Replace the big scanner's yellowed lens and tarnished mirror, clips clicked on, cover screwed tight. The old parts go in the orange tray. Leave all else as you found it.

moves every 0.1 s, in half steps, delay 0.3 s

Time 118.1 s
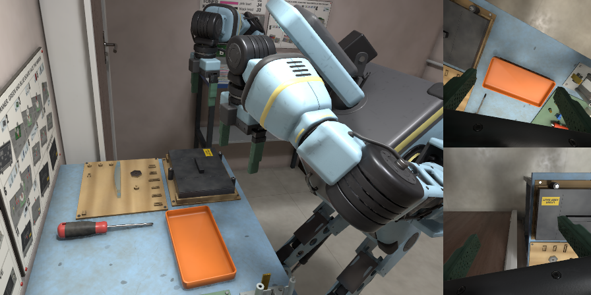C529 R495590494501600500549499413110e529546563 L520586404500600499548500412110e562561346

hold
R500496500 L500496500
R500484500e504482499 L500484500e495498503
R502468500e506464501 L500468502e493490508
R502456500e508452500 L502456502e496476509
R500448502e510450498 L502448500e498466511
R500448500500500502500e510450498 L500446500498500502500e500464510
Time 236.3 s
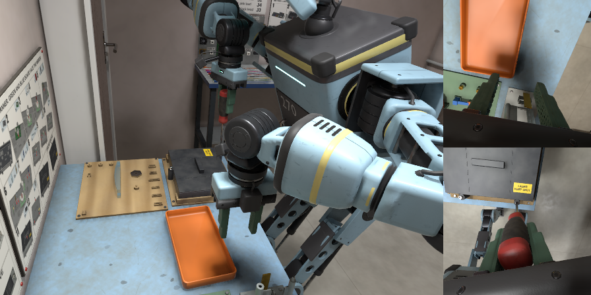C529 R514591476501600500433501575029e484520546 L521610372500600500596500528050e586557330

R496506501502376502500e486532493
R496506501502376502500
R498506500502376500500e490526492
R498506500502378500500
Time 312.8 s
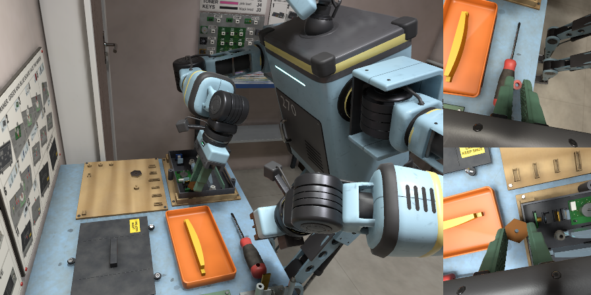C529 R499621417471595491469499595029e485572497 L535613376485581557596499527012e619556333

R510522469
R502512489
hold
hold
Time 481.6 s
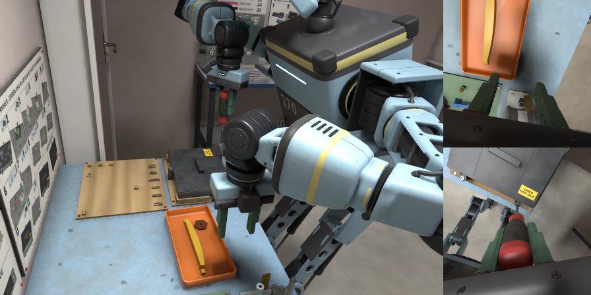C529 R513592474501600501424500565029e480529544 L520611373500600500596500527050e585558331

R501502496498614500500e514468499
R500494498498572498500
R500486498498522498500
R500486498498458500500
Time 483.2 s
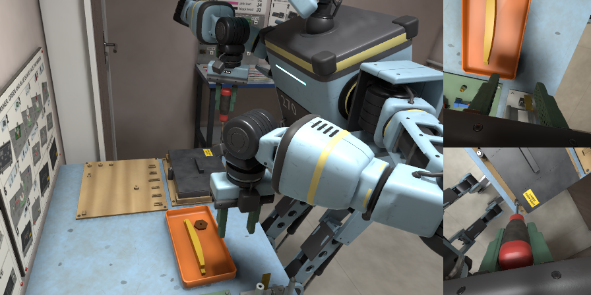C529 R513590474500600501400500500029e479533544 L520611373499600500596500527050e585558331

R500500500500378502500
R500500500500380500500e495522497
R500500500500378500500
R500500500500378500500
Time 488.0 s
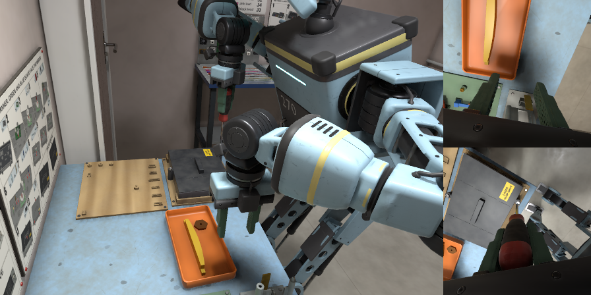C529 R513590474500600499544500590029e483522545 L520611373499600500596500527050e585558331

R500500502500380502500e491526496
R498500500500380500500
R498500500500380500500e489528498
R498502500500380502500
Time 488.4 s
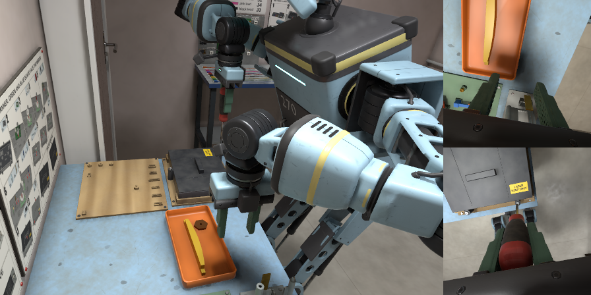C529 R513590474501600500458500591029e480529545 L520611373500600500596500527050e585558331

R500500500498380502500e495520495
R500500500500380500500
R498500500500378500500
R500502500500380500500e495522495
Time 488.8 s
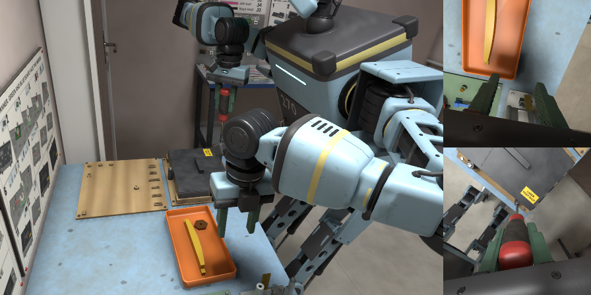C529 R513590474500600501403500524029e478535544 L520611373499600500596500527050e585558331

R500500500500380502500
R500498498500380502500
R500500498500380502500
R498500500500382500500e497522495
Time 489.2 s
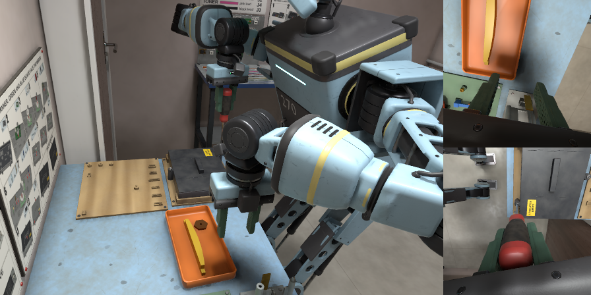C529 R513590474500600501421501439029e477540543 L520611373499600500596500527050e585558331

R500500500500380500500
R500502500500378502500
R502502498500378502500e497518495
R502510500500380502500
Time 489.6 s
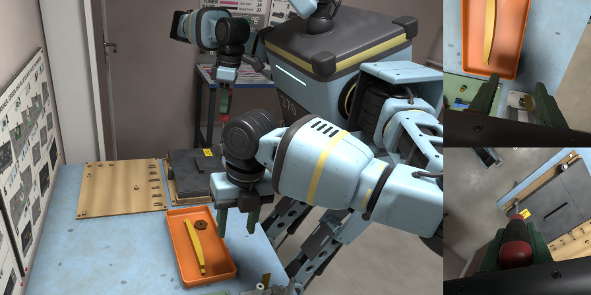C529 R513590474500600500497500400029e476545541 L520611373500600500596500527050e585558331

R500518500500388500500
R500516500502428500500
hold
R500506500500496500500
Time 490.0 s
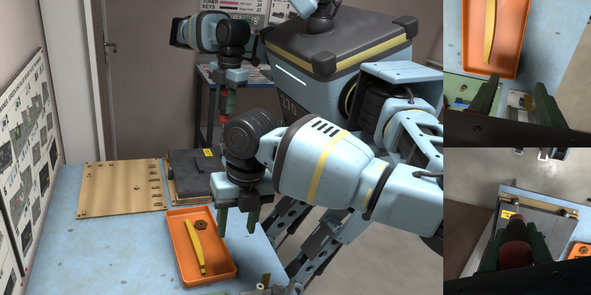C529 R513591474499600499576500435029e476550540 L520611373499600500596500527050e585558331

hold
hold
R500504500500550500500e502462512
R498504500500600500500
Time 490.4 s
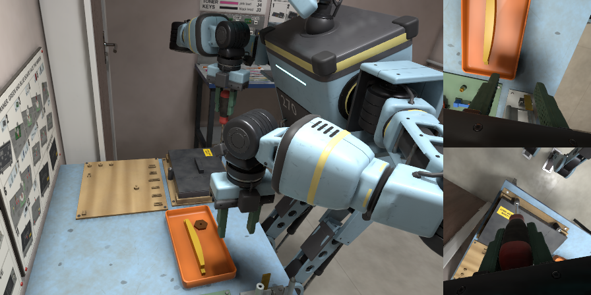C529 R513592474499600500588501453029e475553539 L520611373499600500596500527050e585558331

R498504500500620498500e504466511
R500500500500496500500
hold
hold
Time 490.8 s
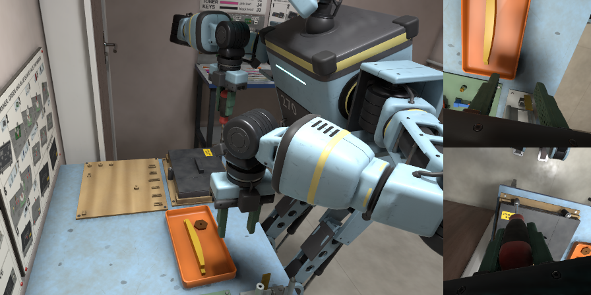C529 R513592474499600500559501419029e476548541 L520611373499600500596500527050e585558331

hold
R500500500
hold
R500502500
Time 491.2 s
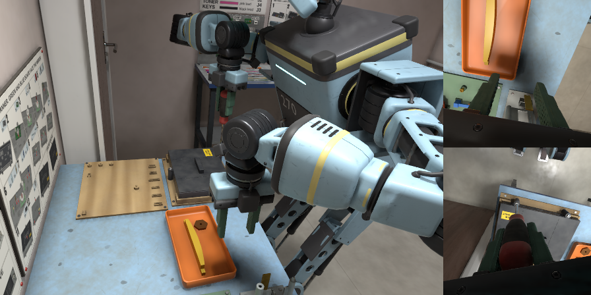C529 R513592474499600500568501427029e476548541 L520611373500600500596500527050e585558331

R500504500500500500500
R500506500500532500500
R500506500500578500500
R500506500500576500500
R500506500500538498500
hold
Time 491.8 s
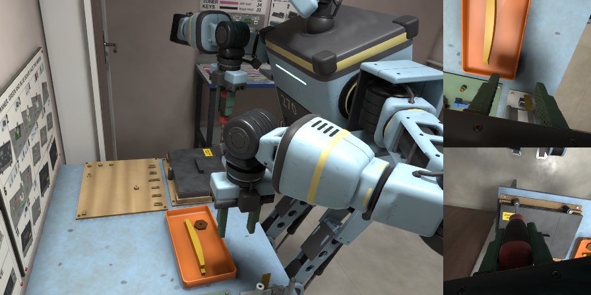C529 R513592474499600500555501417029e476547541 L520611373499600500596500527050e585558331

hold
R500486500500482500500
R498464498498462500500
R491432494494472499500
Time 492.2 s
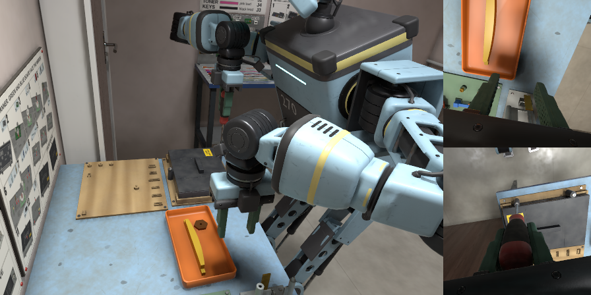C529 R513592474499600501534501406029e476546541 L520611373500600500596500527050e585558331

R479420486487494497500e506466521
R449454472473510489500e506502546
R419502456460518484500
R403528449453522479500
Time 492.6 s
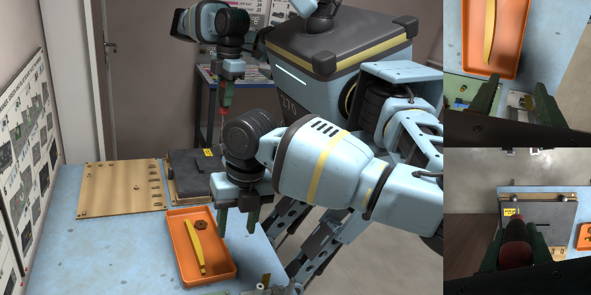C529 R512582473500600497550498413029e476544541 L520611373499600500596500527050e585558331

R406530450451522480500 L497498505502496500500
R422526459460518484500 L492492518506476501500
R438520468469514488500 L483486536515454501500
R465512481482508492500 L476480552521434502500
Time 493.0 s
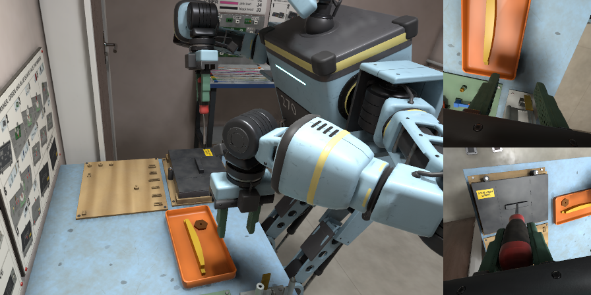C529 R495582464510594468536467413029e477551552 L520611373500600501596500528050e585558331

L474476561524424499500
L473474565527420494500
R500500500 L471474565529418492500e473494506
L468472564530420488500e473492506
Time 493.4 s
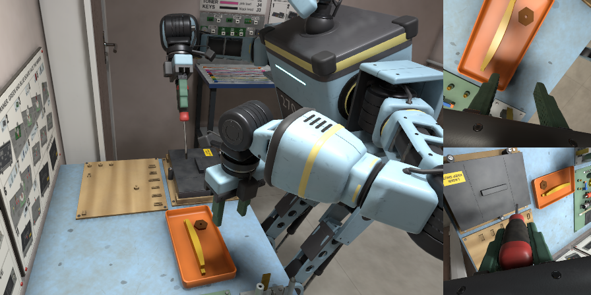C529 R485586458515585450525448418029e479562559 L516607382496599511579496561050e582558331

L470472563529422484500e475496505
L470472563531424481500e473498508
L470474563532424479500e473498508
L470474563533424475500
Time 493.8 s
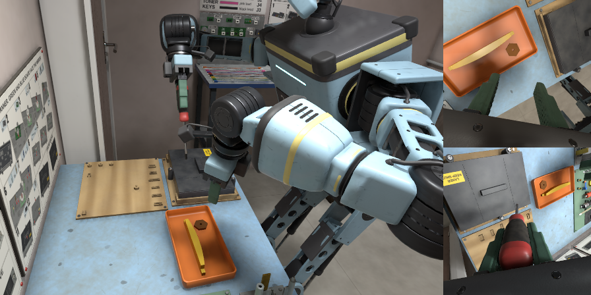C529 R485586458515586450525448418029e479563559 L510601396492595529531475592050e576557332

L472472563535428470500
L471468565536430468500
L470472563537430464500
L470472563537432462500
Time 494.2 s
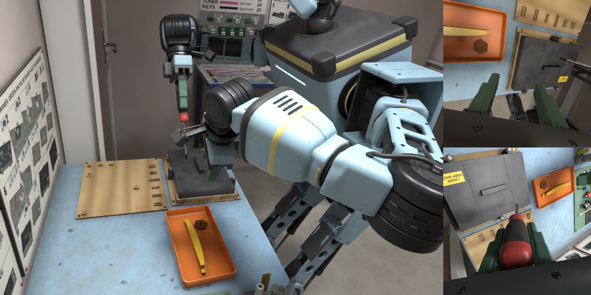C529 R485586458515586450525448418029e479563559 L503596410487588545473453584050e570557334

L470472563538436459500e472496512
L472470561540438457500
L472470561539440453500
L472470563540444449500
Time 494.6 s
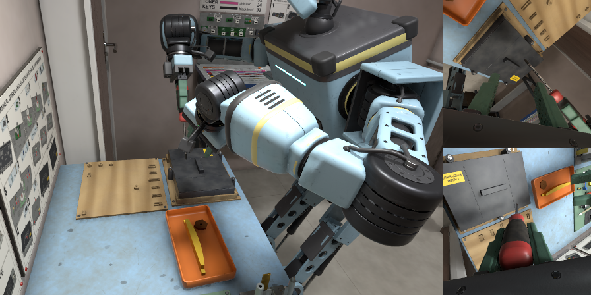C529 R485586458515586450525448418029e479563559 L497589424483578560425450543050e563557337

L472470559541448451500
L476476550536456456500
L484482538527468466500
L490488522514482481500
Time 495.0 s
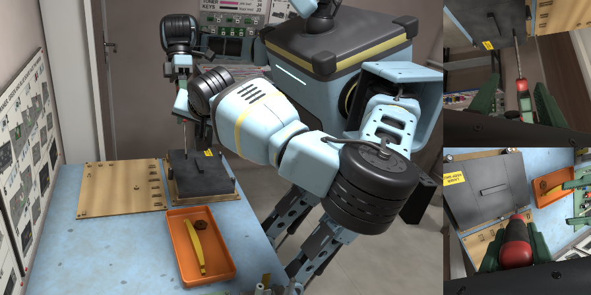C529 R485586458515586450525448418029e479563559 L491583437480565573403476494050e556556340

L495496507505494493500
hold
hold
L499510523
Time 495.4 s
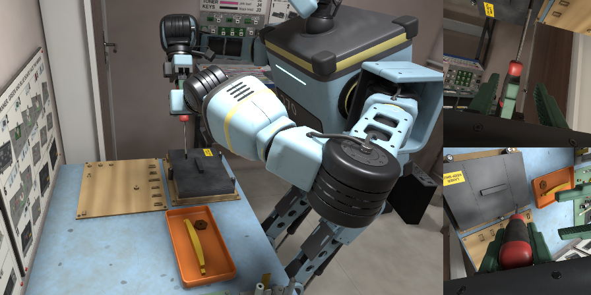C529 R485586458515586450525448418029e479563559 L488579444477557579404500472050e552556343

L493520546
L491526553502500500500
L489526545
L491526537
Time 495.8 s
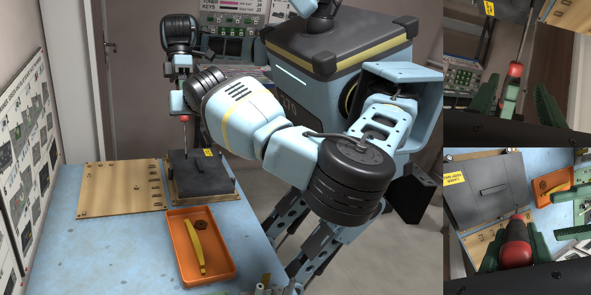C529 R485586458515586450525448418029e479563559 L488581447477557579404500473050e551557343

L492524530e477496519
L494514520e484494513
Le493496506
hold
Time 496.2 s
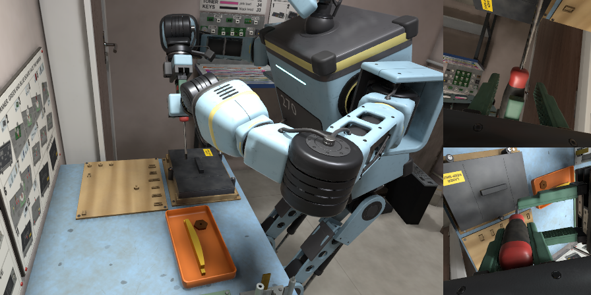C529 R485586458515586450525448418029e479563559 L486587456478557579404501472050e543558349

hold
hold
hold
L500500500500500500460
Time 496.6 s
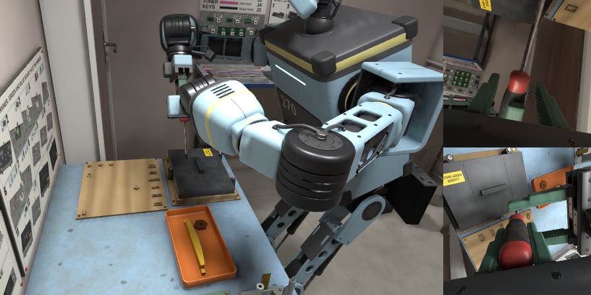C529 R485586458515586450525448418029e479563559 L485588458477557579404501472050e541557350

L500500500500500500460
L500500500500500500460
L500500500500500500471
hold
hold
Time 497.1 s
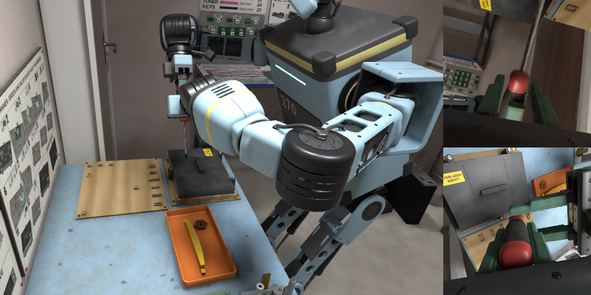C529 R485586458515586450525448418029e479563559 L485588458477557579404500472029e541557350

hold
hold
R500500500500500500525
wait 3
R499488506
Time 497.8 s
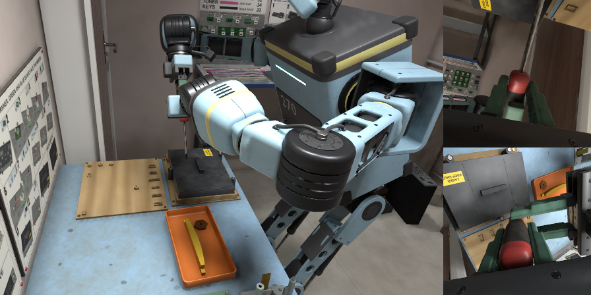C529 R485586458515585450525448418038e479563559 L485588458477557579404501472026e541557350

R496466519
R492446532e507468523
R490434541
R492436549 L497504495494506509500
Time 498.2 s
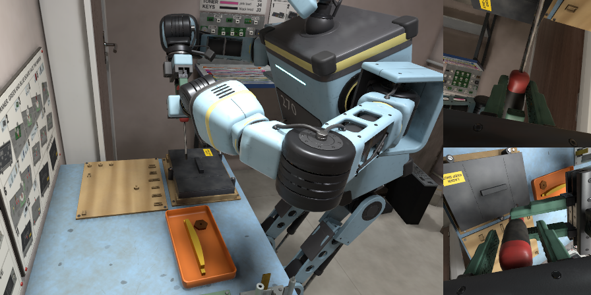C529 R485585458515586450525448418054e479562559 L485588458478557579404501472026e541557350

R498448560 L490510484485520524500
R504460569 L482510473476534540500
R507470574 L478514466470544551500
R508474578 L476516462467550556500
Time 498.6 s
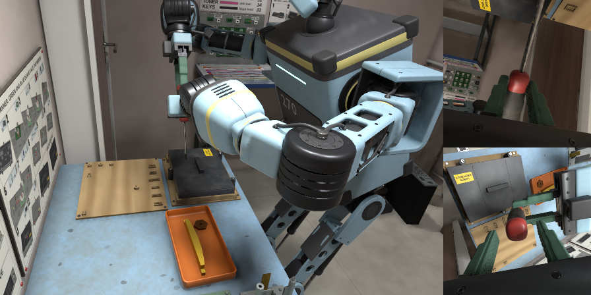C529 R483572467515585450525448418054e481556565 L485588458477557579403498474026e541557350

R509476580 L476516462466554554500
R507478572 L476516462466556552500
R507482560e535492548 L476516462468558552500
R506488540 L476516462468560552500
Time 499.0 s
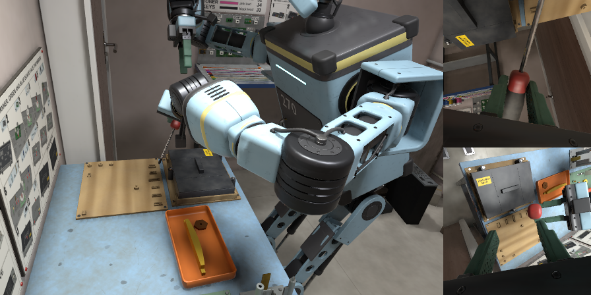C529 R484565482515585450525448418054e487554577 L480591451479565573408462508026e541559351

R504494518 L475516460468562550500
L475514460469562545500
R498500498500500500500 L475516460470564543500
L475516460470566543500
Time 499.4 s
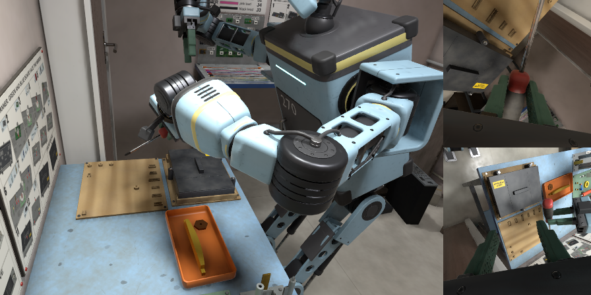C529 R485561495515585450525448418054e495553587 L475594443482574564442439554026e540560352

L475514460470568541500
L475514460471570539500
L476514462473570536500e490492510
L478516462473572534500
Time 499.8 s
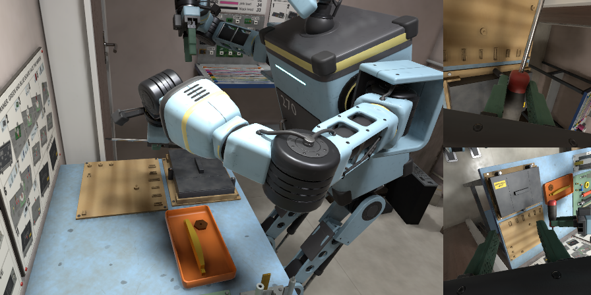C529 R485561496515586450525448418054e495553587 L470598434484582555496444583026e538561354

L475514460472574532500
L475514460474574530500
L475514460475576528500
L478514462475576526500
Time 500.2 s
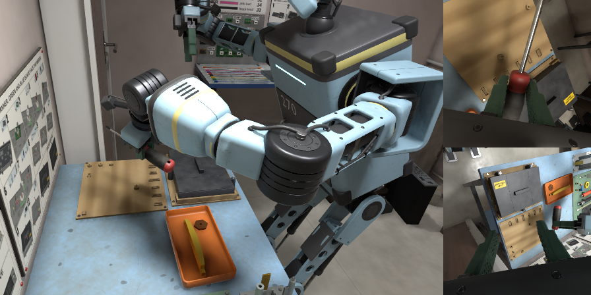C529 R485561496515586450525448418054e495553587 L464601426487589544553468579026e535560357

L477514460474576524500
L475514460476578521500
L475514460477580517500
L475514460477580515500
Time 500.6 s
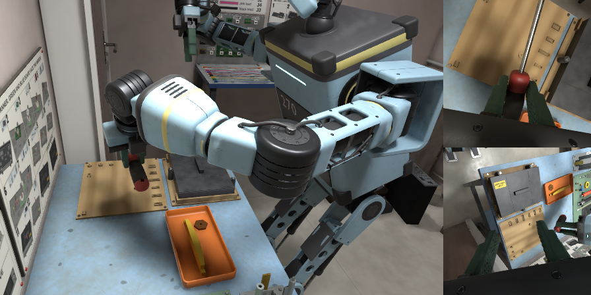C529 R485561496515586450525448418054e495553587 L459604417490594533591495541026e532560360

L475512460479582515500
L475512460480582512500
L477512458479582508500
L477516460479582506500
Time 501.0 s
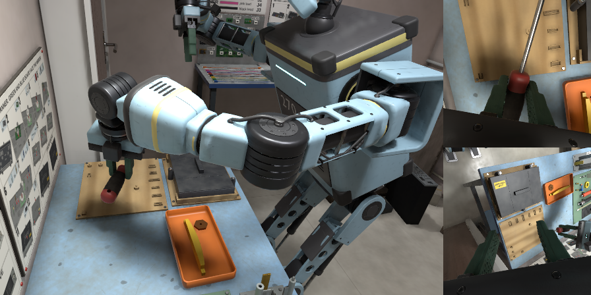C529 R485561496515586450525448418054e495553587 L454607409493597522598511483026e528559365

L475522460480582504500
L476534464482576502500
L481548469484566499500
L487558478490546500500
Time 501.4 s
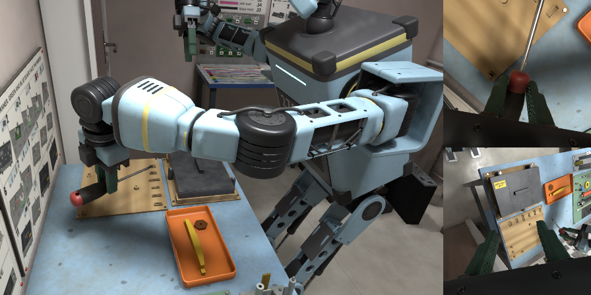C529 R485561496515586450525448418054e495553587 L449610400496599510569510429026e525558370

L494564489496522501500
L497560496498506500500
L498554500
L500542502
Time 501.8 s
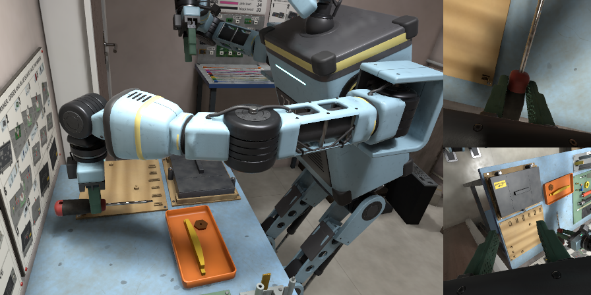C529 R485561496515586450525448418054e495553587 L444620393499600501529501404026e521562377

L500528500
L500516500
hold
R498502500
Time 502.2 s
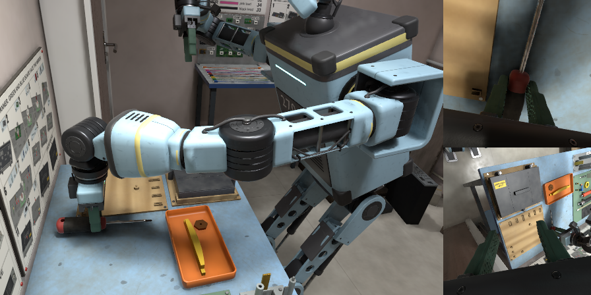C529 R485561496515586450525448418054e495553587 L444631393499600500526500403026e521567380

hold
hold
hold
hold
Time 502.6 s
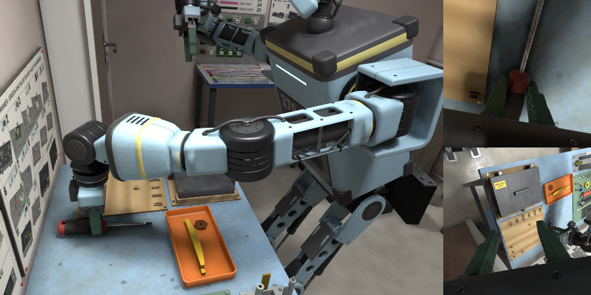C529 R485561496515586450525448418054e495553588 L444632393498600500526500403026e521568380

R498500498
R496500499
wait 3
L498502500
hold
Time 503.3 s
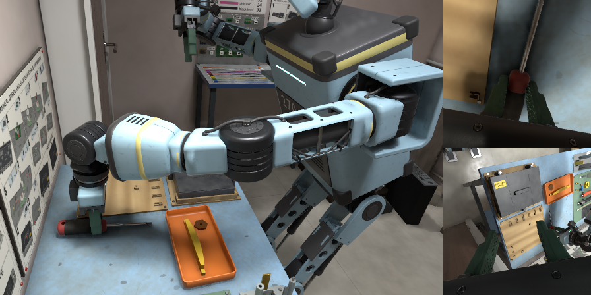C529 R485561496515586450525448418054e495553587 L444632393498600500526500403026e521568380

hold
hold
R500500500 L500500500
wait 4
L500500500500500500524
hold
hold
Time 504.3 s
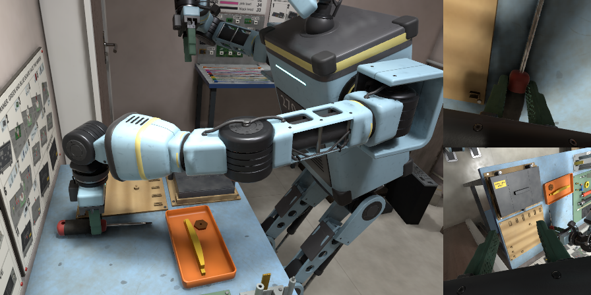C529 R485561496515585450525448418054e495553587 L444632393498600500526500403026e521568380

hold
hold
hold
hold
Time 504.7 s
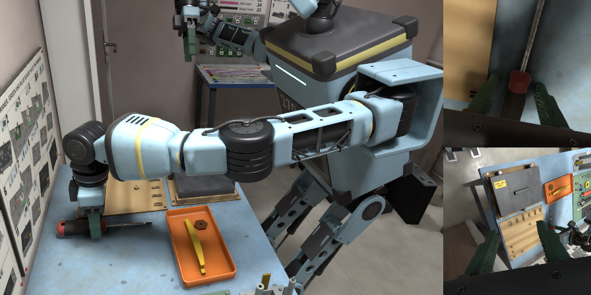C529 R485561496515586450525448418054e495553587 L444632393498600500526500403050e521568380

hold
L500488500
L500466500
L500442500
L502424500
L500410500
L500400500
L500408500
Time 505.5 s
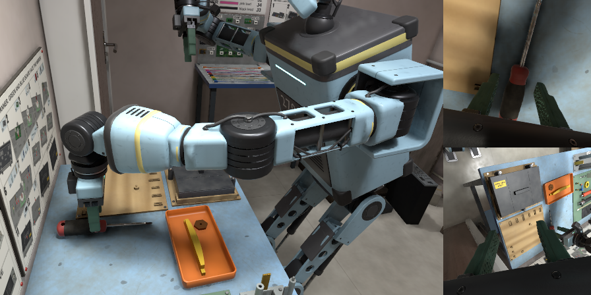C529 R485561496515585450525448418054e495553587 L444625393498600500526500403050e521564378

L500426500
L500454500
L500480500
hold
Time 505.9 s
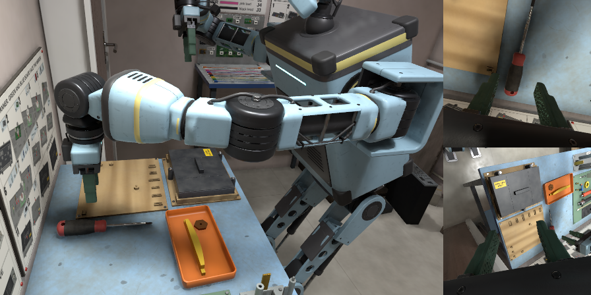C529 R485561496515585450525448418054e495553587 L444605393498600500526500403050e521554377

hold
hold
hold
hold
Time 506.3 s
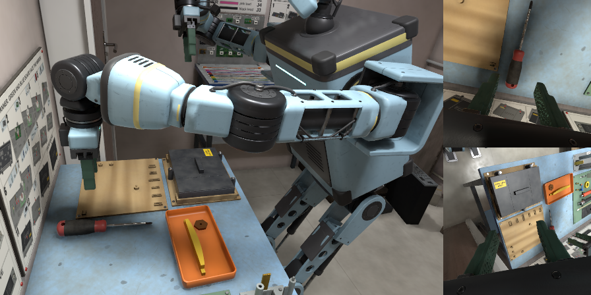C529 R485561496515586450525448418054e495553587 L444599393498600500526500403050e521551378

hold
hold
hold
hold
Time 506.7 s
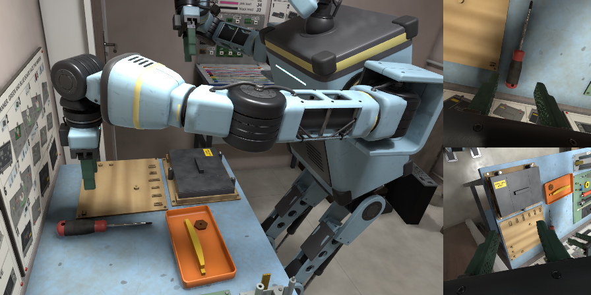C529 R485561496515586450525448418054e495553587 L444599393498600500526500403050e521551378

hold
hold
